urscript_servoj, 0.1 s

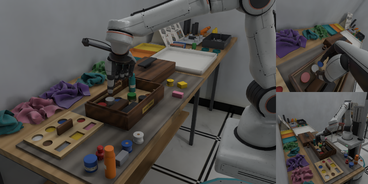R joints -26 14 97 -64 82 89, 636 124 112, 15 6 -99, 35 -94 0, 23, tips 21 35 176, 22 98 178, 9 61 104, -14 57 93, -30 56 84. Torso joints 355. Camera 150 904 536, 38 -81 -44, -90 -43 1
servoj([-0.4461, 0.2483, 1.6912, -1.1168, 1.4295, 1.5620])
rq_move(212)
set_thumb([0.021, 0.035, 0.176])
set_index([0.022, 0.098, 0.178])
set_middle([0.009, 0.061, 0.104])
set_ring([-0.014, 0.057, 0.093])
set_little([-0.030, 0.056, 0.084])
set_torso([0.355])

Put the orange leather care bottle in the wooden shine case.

servoj([-0.5008, 0.2335, 1.6521, -1.1315, 1.5180, 1.4964])
set_thumb([0.021, 0.036, 0.176])
set_index([0.022, 0.097, 0.178])
set_middle([0.009, 0.061, 0.105])
set_ring([-0.014, 0.057, 0.094])
